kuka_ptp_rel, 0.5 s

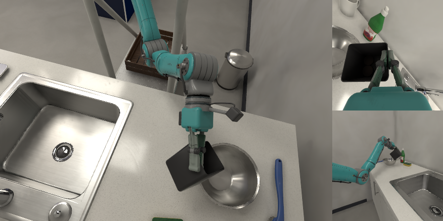R joints -36 50 83 -21 -71 -29, 1058 455 1141, 88 22 -42, 46 -61 65, 2. Camera 1176 386 1575, -48 -8 -87, -26 96 6

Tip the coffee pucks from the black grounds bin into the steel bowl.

PTP_REL {A1 -2.06, A2 1.74, A3 -7.43, A4 -4.74, A5 9.30, A6 -14.56}
GRIP(0.0)
